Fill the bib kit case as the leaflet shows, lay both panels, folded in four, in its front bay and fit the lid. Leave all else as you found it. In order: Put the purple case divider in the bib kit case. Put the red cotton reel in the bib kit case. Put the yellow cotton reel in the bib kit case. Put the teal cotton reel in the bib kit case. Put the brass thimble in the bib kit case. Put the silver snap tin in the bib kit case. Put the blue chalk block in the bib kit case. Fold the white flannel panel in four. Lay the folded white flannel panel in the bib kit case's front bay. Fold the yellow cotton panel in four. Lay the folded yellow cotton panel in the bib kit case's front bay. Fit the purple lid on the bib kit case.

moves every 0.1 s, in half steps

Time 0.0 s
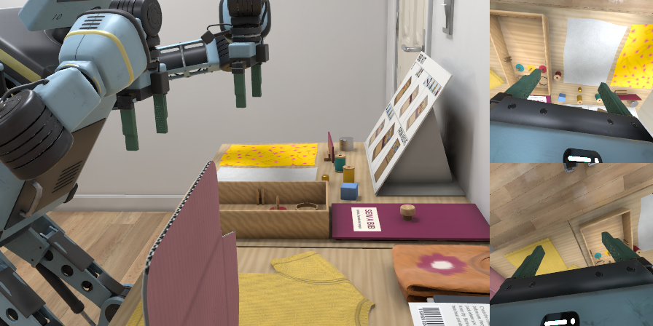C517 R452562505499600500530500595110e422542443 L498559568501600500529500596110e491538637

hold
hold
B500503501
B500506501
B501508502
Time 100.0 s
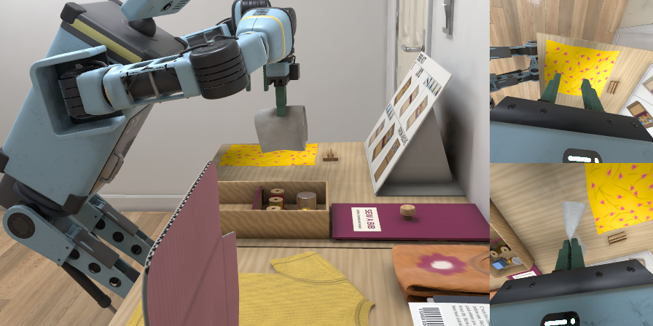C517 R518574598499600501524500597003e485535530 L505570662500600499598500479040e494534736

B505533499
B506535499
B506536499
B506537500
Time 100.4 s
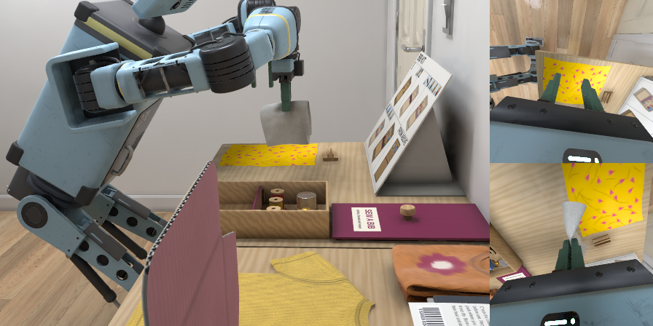C517 R522574613499600500524500597003e489535545 L509570676500600499598500478040e498534750

B506538500
B506537499
B505536499
B505535499
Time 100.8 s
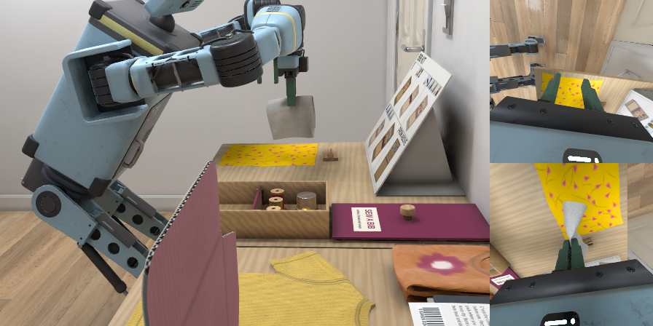C517 R526574629499600500524500597003e493535560 L514570692500600499598500478040e503534766

B505534499
B505532499
B505529500
B504525500
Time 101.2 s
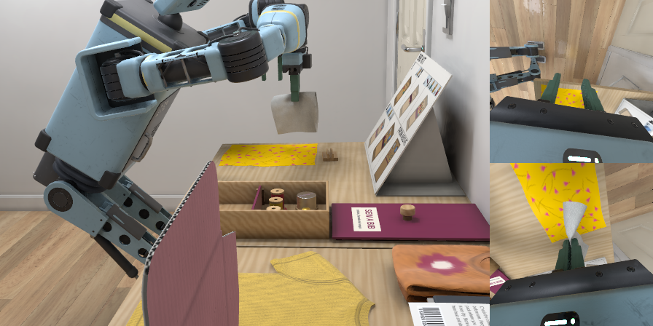C517 R530574642499600500524500597003e497535574 L517570706500600499598500478040e507534779

B503521500
B503518499
B502514499
B502510500
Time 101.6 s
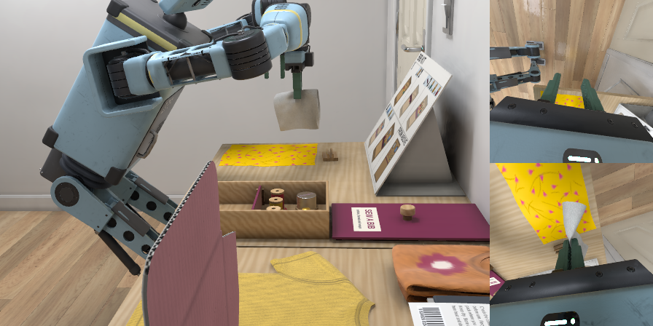C517 R532574650499600500524500597003e499535582 L520570713500600499597500478040e509534787

hold
hold
hold
hold
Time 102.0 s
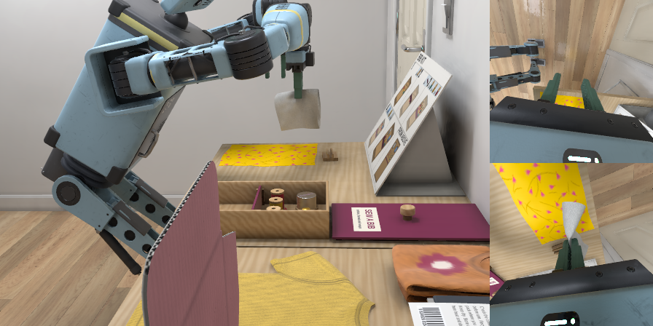C517 R533574650499600501524500597003e499535583 L520570714500600499597500478040e509534788

hold
hold
hold
hold
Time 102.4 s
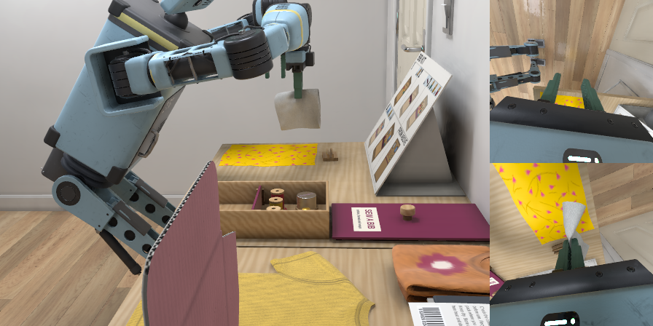C517 R533574651499600500524500597003e499535583 L520570714500600499597500478040e509534788

R487500483500506500500
R472502465500512500500
R459504443500520500500
R449504427500526500500
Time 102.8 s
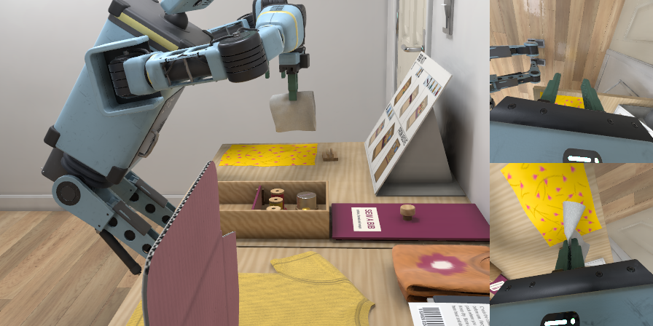C517 R527574644500600500533500595003e495535575 L520570714500600499597500478040e509534788

R445502417499528502500
R440500413499530502500
R437498414499530502500e426502423
R435498415500530500500e416500426
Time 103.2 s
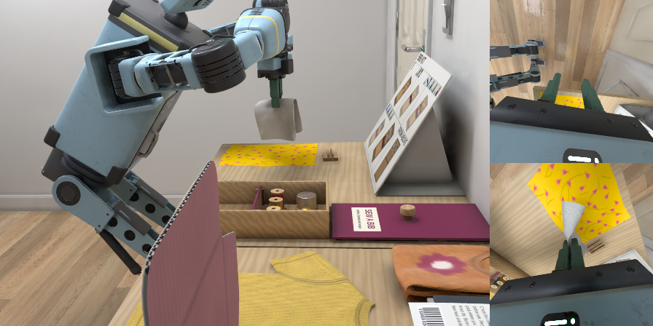C517 R515575625500600501552500585003e481537558 L520570714500600499598500478040e509534788

R437498414500532500500e411504433
R439498415499532502500e408510438
R441498415499530502500e401510444
R438498417499530502500
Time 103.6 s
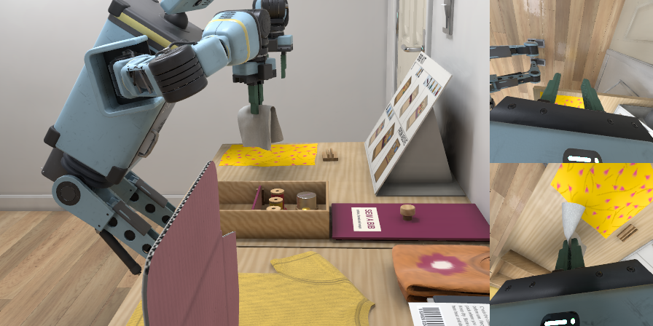C517 R501574607500600501571499571003e460538543 L520570714500600499597500478040e509534788

R435498415499530502500
R433500415500530500500
R435502415500530500500
R436504416499532502500
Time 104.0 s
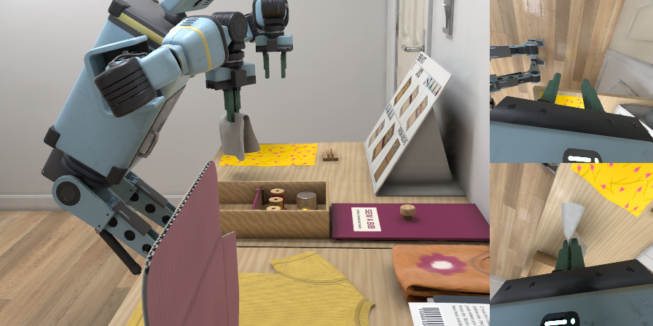C517 R487574588500600501585499553003e434543536 L520570714500600499597500478040e509534788

R437504414499532502500
R440502411499530502500
R441498409500530500500
R442500412500530500500
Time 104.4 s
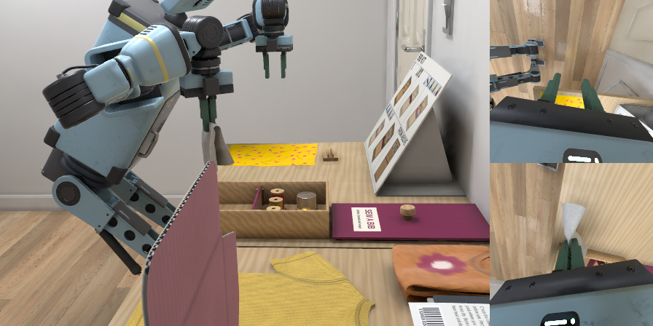C517 R474575569500600502595499532003e409548537 L520570714500600499598500478040e509534788

R441502415500530500500
R440504417497532501500e405488534
R438504419497532501500e407468541
R438502419499530502500e414452546
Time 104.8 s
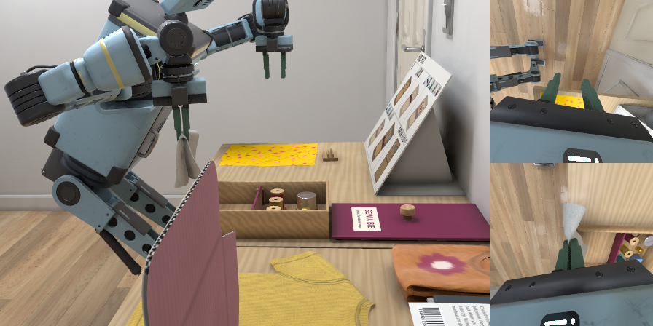C517 R460576551500600502600500509003e388546544 L520570714500600499597500478040e509534788

R441504415500528500500e428440549
R445512417498528499500e447450543
R458532434498522499500
R473550456498514499500
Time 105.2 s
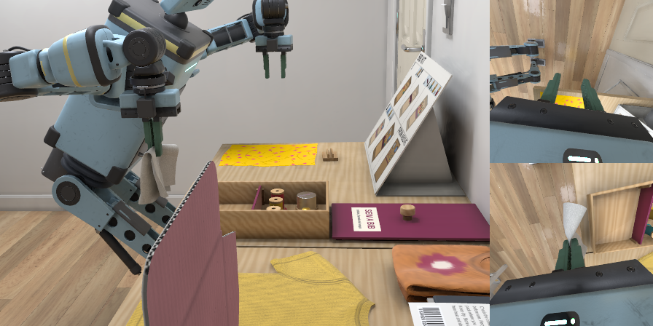C517 R449579534500600502599500489003e375537553 L520570714500600499597500478040e509534788

R486550480
R495538496
R501522503
hold
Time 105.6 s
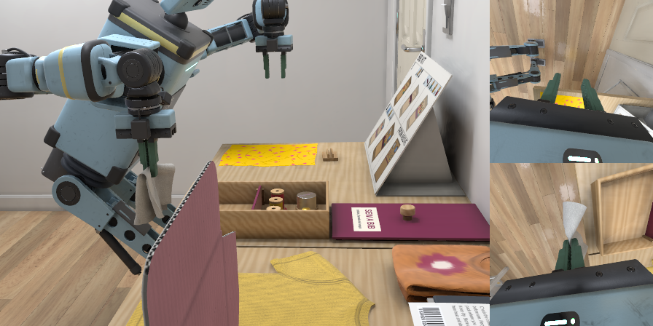C517 R447587531500600501599500487003e373537554 L520570714500600499598500478040e509534788

R500500500500502500500
hold
hold
hold
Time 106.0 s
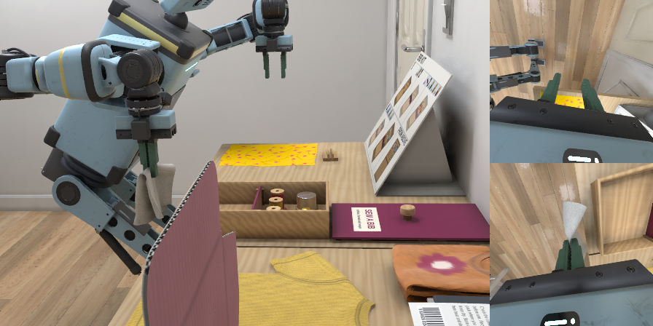C517 R447587531500600501599500486003e373537554 L520570714500600499598500478040e509534788

hold
hold
hold
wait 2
R519504500
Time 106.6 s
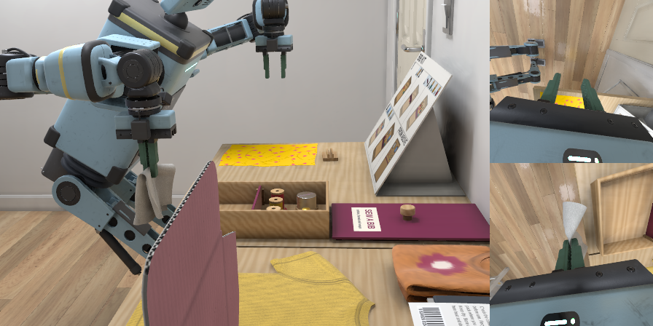C517 R447587531500600501599500486003e373537554 L520570714500600499597500478040e509534788

R539508499
R553514495
R560518492e553512464
R565520491e558516463
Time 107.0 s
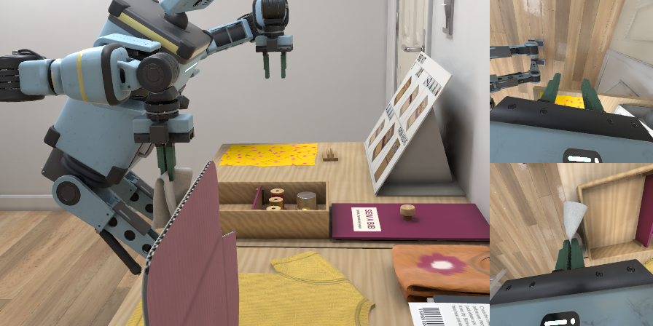C517 R457590530500600501599500486003e382538548 L520570714500600499598500478040e510534788

R567522490e559516466
R565524491
R560528494
R553530493
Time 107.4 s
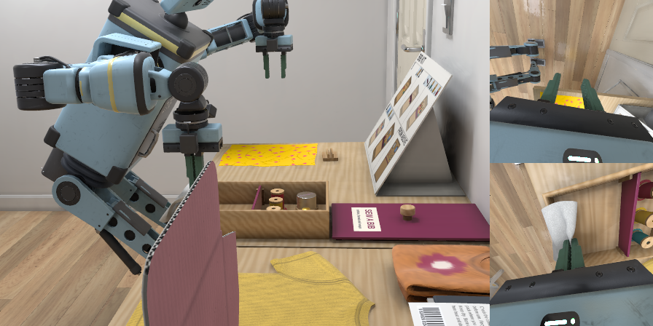C517 R471595528500600501599500486003e395541541 L520570714500600499597500478040e509534788

R549530492
R546530491
R543530492
R542528496
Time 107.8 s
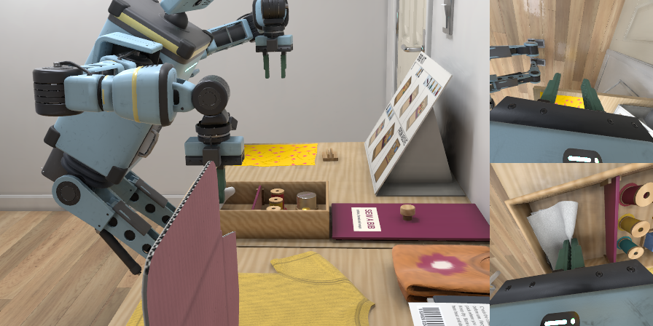C517 R482602527500600501599500486003e405543538 L520570714500600499597500478040e509534788

R537526496
R532524494
R525520496500500500514
R513512498500500500513
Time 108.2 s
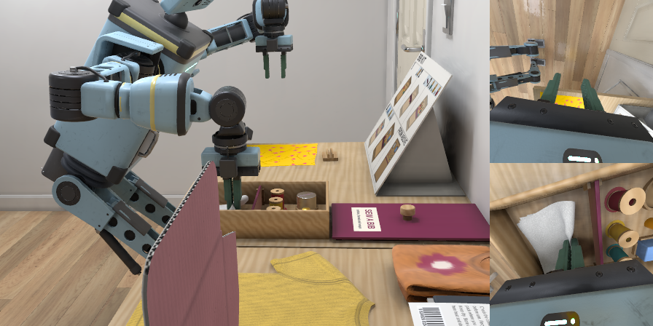C517 R489607526500600501599500486006e413545536 L520570714500600499597500478040e509534788

hold
R500500500
R502496501
R509484499
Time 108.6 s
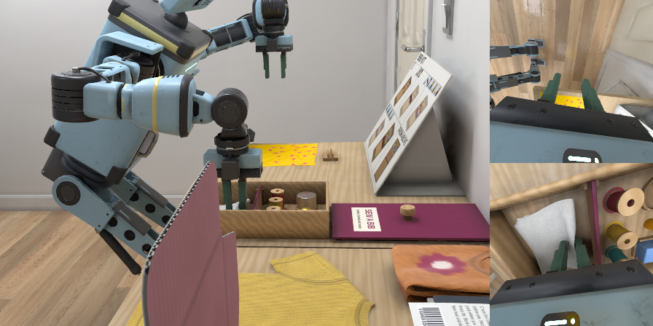C517 R489608526500600501599500486016e413546536 L520570714500600499597500478040e509534788

R513470498
R513460498
R509454499
R503444499
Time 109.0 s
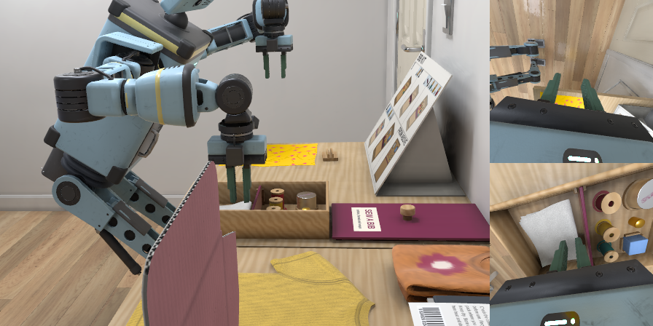C517 R492598525500600501599500486016e415546536 L520570714500600499598500478040e509534788

R498440499
R496452501
R497470501
R498484499
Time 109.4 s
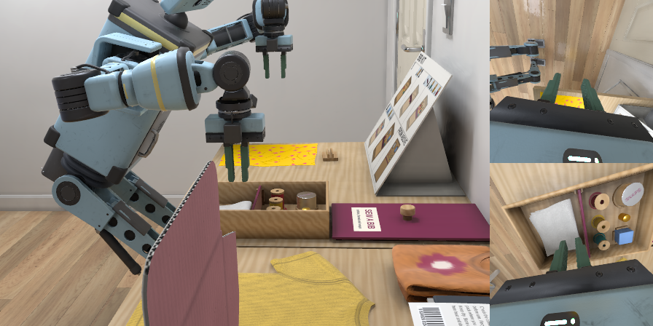C517 R491589525500600501599500486016e415545536 L520570714500600499597500478040e509534788

R498492499
hold
R500500500
hold
hold
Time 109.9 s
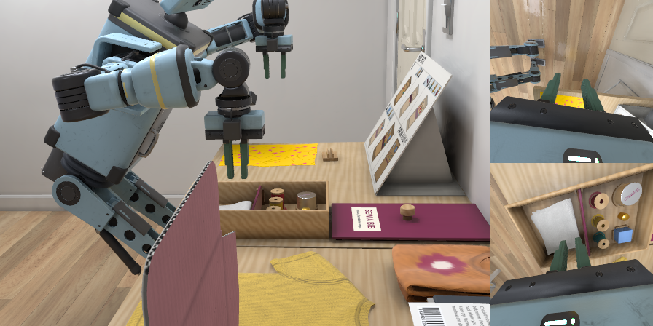C517 R491588525500600501599500486016e415545536 L520570714500600499597500478040e509534788

R505500521500500500528 L497504484500498500504
R509500546 L494510464
R513498572500498500500 L491518442500496500500
R515496590 L489524428500494500500
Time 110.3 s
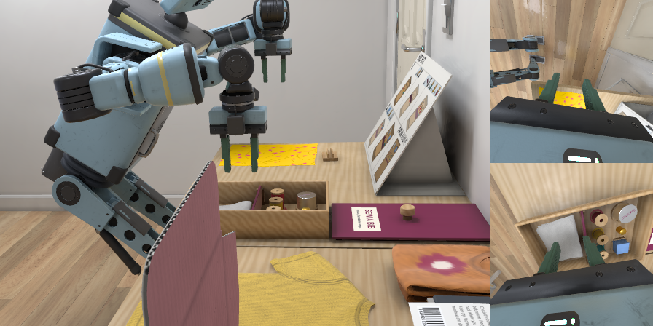C517 R493588537500600501599500487044e416545536 L519573705500600499598500480044e513534782

R518494604 L489528418500494500500
R522494612 L489530411500494500500e530498421
R523498610 L488532409500494500500
R523500604 L487534406498494499500
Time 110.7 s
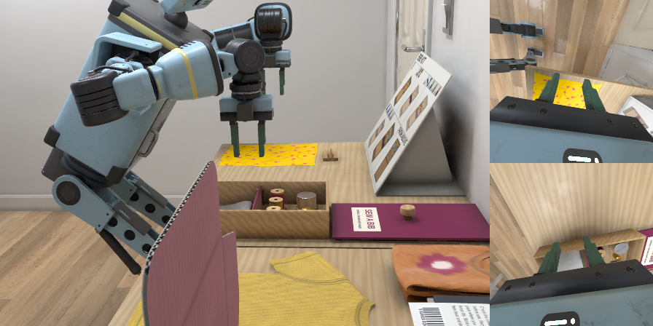C517 R498587561500600500599500487044e425547535 L516579686500600500599500485044e520534764

R520498600 L488532407498494499500
R519494602e570506506 L492526410498494499500
R518494606502498501500e579502511 L493526423500496500500
R518496610 L494528440500496500500
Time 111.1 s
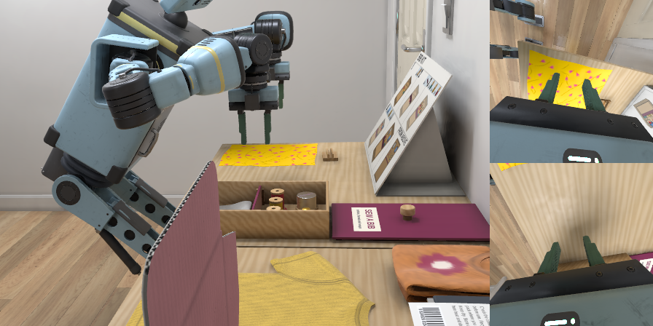C517 R502586583500600501599500487044e440549536 L514586667500600500599500488044e523537745

R518498610 L497530467
R518496610 L500528487
R518498610 L501520498498500499500
R519500609500498500500e601500551
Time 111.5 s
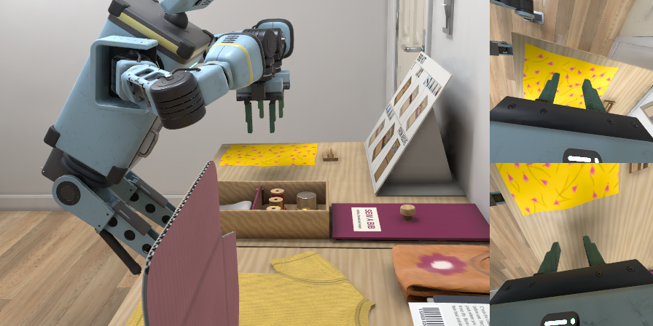C517 R506586607500600501599500488044e462552544 L514591664500600499599500489044e523540741

R518502598e588490550 Le497492501
R517504583e568484543 L500498500
R510516550e539492529
R505524521e512502508
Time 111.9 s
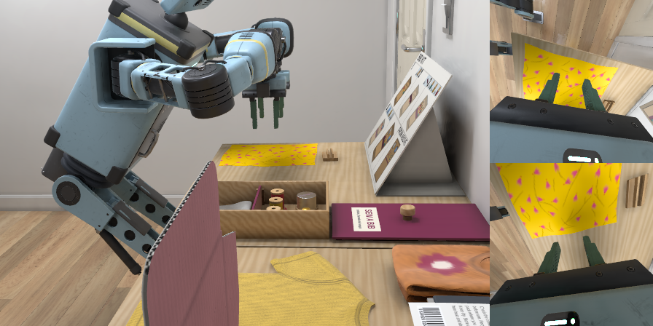C517 R508588622500600500599500488044e477549553 L514590665500600499599500489044e523539741

R501518504
hold
R500502500
hold
hold
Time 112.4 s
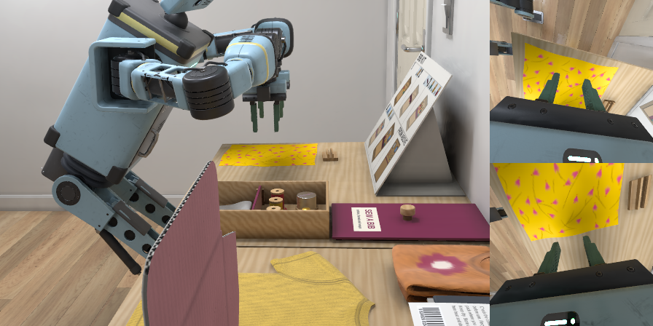C517 R509590622500600501599500488044e477550553 L514590664500600499599500489044e523539741

hold
hold
R496514499500504500500 L499514502500504500500
R492532497501506498500 L501530504500506500500
R493548495500506500500 L501546503500506500500
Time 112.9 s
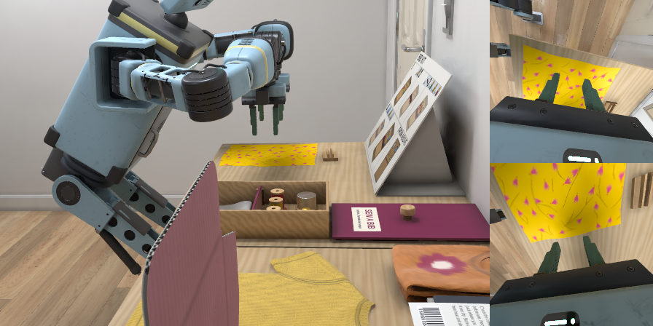C517 R508594622501600501599500485044e476553552 L514595665500600499599500487044e523543741

R495556496500506500500 L500556500500506500500
R499560497 L498562499
R499560497 L497560497
R499548497 L498548499
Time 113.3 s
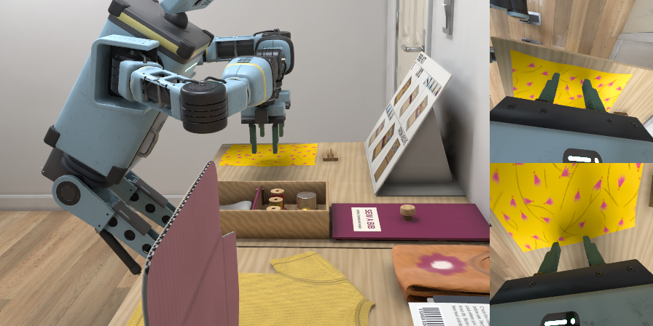C517 R507606621500600501599500483044e474558552 L514606665500600499599500484044e523549741

R499534497 L500534500
R500526500 L500524500
R499522502 L500520500
R499512502 L500512500
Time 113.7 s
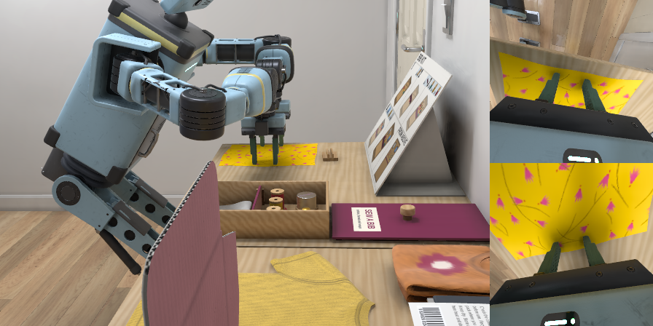C517 R507612621501600501599500483044e473561552 L513612665500600499599500484044e523552741

hold
R500506500500500500490 L500506500500500500490
R500506500500500500490 L500506500500500500490
R500506500500500500490 L499506502500500500490
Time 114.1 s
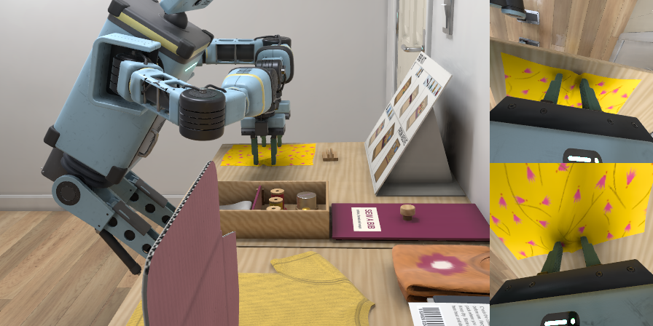C517 R507612621501600501599500483034e473561552 L513612665500600499599500484034e523552741

R500506500500500500490 L502506501500500500490
R500506500500500500490 L502506501500500500490
R500506500500500500490 L502506501500500500490
R500506500500500500490 L502506501500500500492
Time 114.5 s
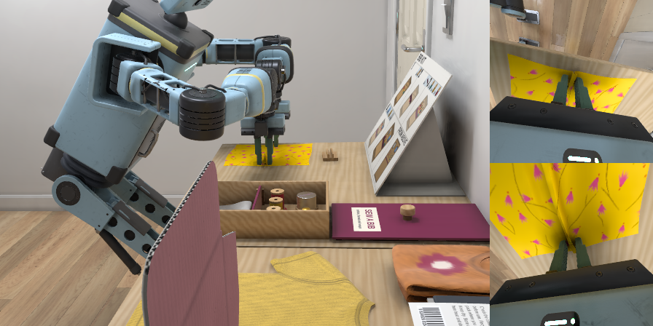C517 R507612621501600501599500483015e474561552 L513612665500600499599500484015e523552741

R501506498500500500493 L502506501502500501493
R501506498500500500493
hold
R500506500499500502495
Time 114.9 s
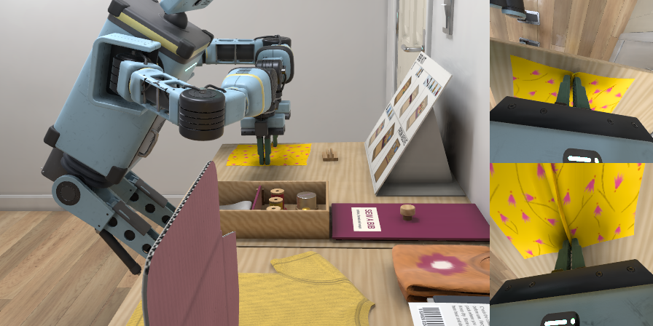C517 R507612621501600501599499484004e473561552 L513612665500600499599500484008e523552741

hold
hold
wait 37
R496496499 L497496503
R491478501 L490482505e501482503
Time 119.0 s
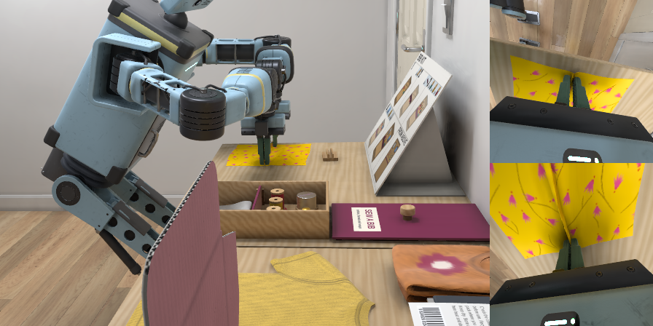C517 R507612621500600501599500484002e474561552 L513612665500600499599500484008e523552741

R485456501e498474493 L482460502
R478442503e501464496 L476440502
R478434503 L476432502
R480432503500500500500 L476434502500500500500
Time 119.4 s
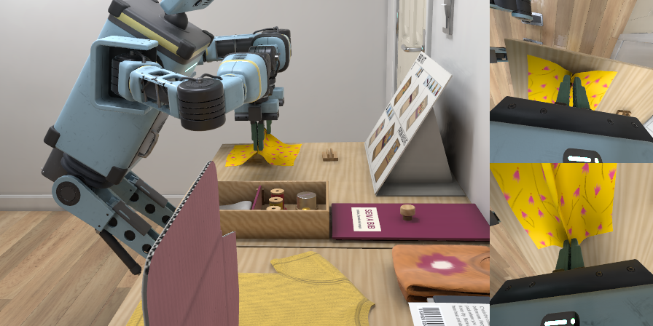C517 R503600622501600501599500484002e474555551 L509601665500600499599500484008e523545741

R480432503 L477436505
R477432505 L476438507
R478440503 L479444505
R480458502 L484456503
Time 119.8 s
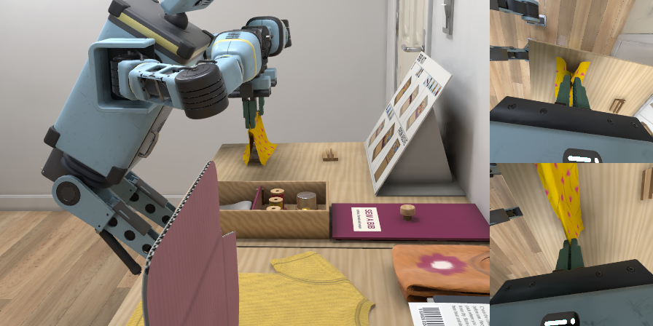C517 R498585623501600501599499483002e474548551 L504587666500600499599499484008e523538741

R487476502 L489474500
L496488501
hold
hold
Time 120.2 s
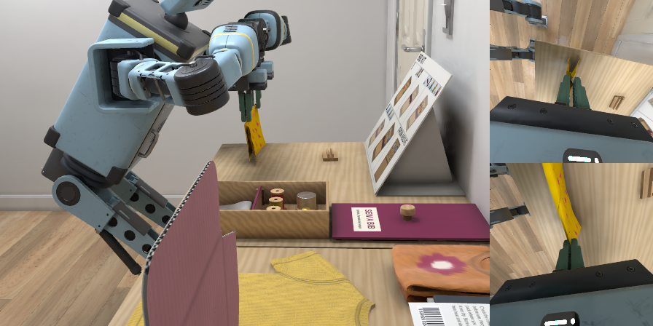C517 R496582623501600501599500484002e474547551 L502583667500600499599500484008e523536741

hold
hold
hold
hold
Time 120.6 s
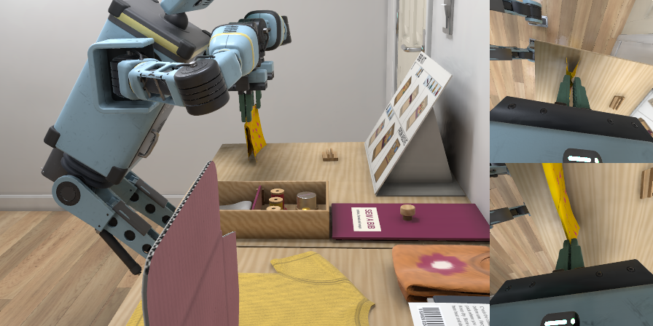C517 R496582623501600501599500484002e474547551 L503584667500600499599500484008e523536741

R520508498 L520510497e499498502
R537518496 L539520491
R551534493 L553534489
R558548491e505518504 L555548488
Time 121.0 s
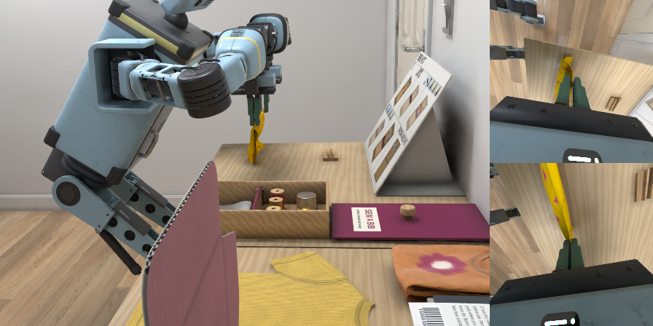C517 R505588622500600501599500484002e476550552 L511589665500600500599500484008e523540741

R559552489e506520506 L559556489
R559552489 L560556492
R560556492 L562556492
R561556494 L565554491
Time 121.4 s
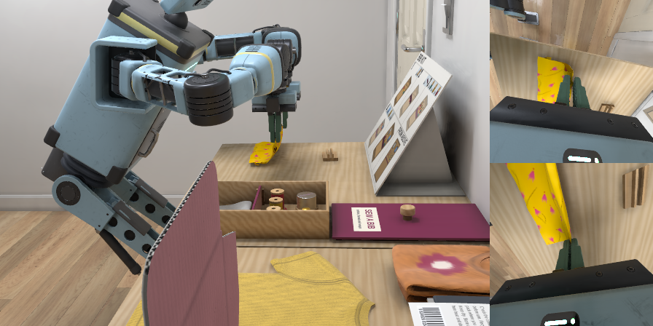C517 R516598620500600501599500484002e478554554 L523600663500600500599500484008e523545740

R560556494 L561552490
R554552492 L555548490
R543538492 L541536491
R529524495501500498520 L529522495498500499514
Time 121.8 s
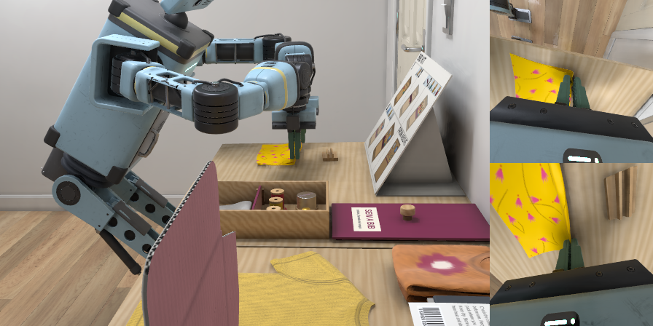C517 R528609618500600501599500483002e481559557 L534610661500600500599500484008e523551737

R516510497 L516508497
L504502499
hold
R500496500 L500498500
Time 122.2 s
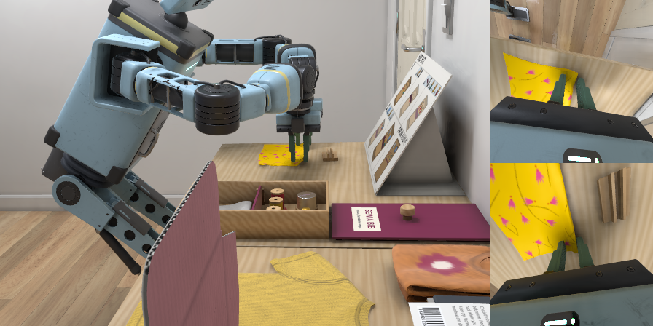C517 R530610618501600501599499483022e481560558 L536611661500600499599500484022e523552737

R501480498 L500482500
R501458498 L500462500
R500434500 L500438500e501460498
R499418504499498502534 L499422504500500500518
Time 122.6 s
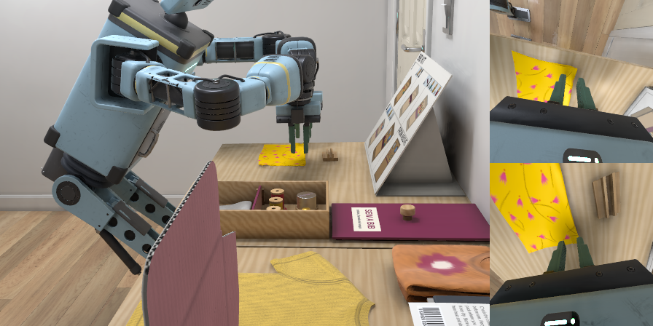C517 R530602618501600501599499483022e482556558 L537604661500600499599500484022e523548737

R495424509499490502500e511460506 L497416516
R493444513500478500500 L495422532
R493466514500470500500 L484436556
R492482516500464500500 L475454578
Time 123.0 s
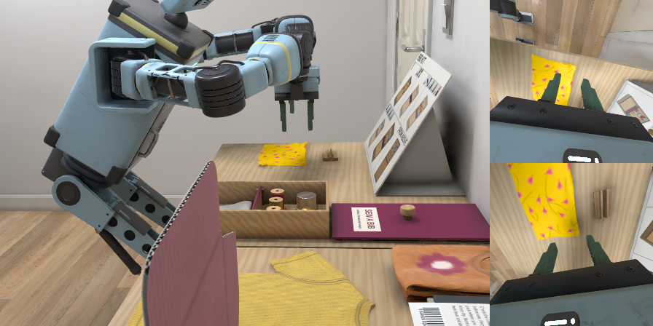C517 R529589620500600501600500498056e484550559 L535587668500600499599499484040e523539744

R493492519500462500500 L471466589e492480588
R493498519500462500500 L468470590
R493500519500464500500 L468470590
R493500519500464500500 L467470592
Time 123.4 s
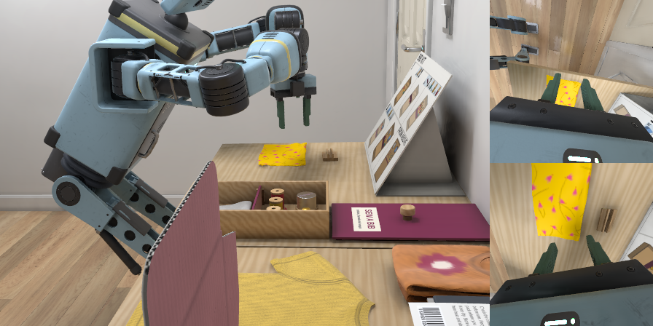C517 R527588624500600501597499526056e486550561 L528580687500600498599499484040e520536763

R493498519500462500500 L469470595
R493496521500462500500 L472470592e465488587
R493496521500462500500 L477470583e463484576
R493498519500462500500e511482512 L482472570502500501500
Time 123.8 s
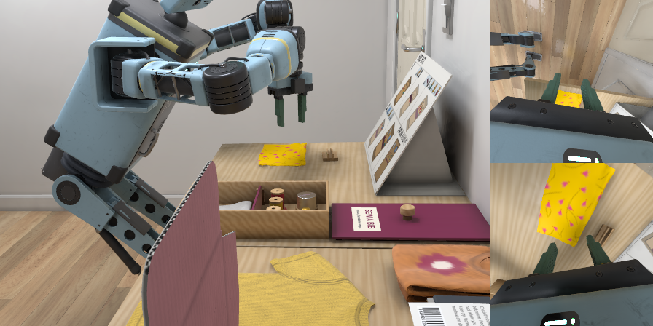C517 R525587629500600501585499552056e488550563 L522573707501600498599499484040e513533782

R493498519500464500500e506472506 L486482552
R491494520500464500500e509478512 L490488535
R489498519500462500500 L495494520
R491500518500462500500 L498498506
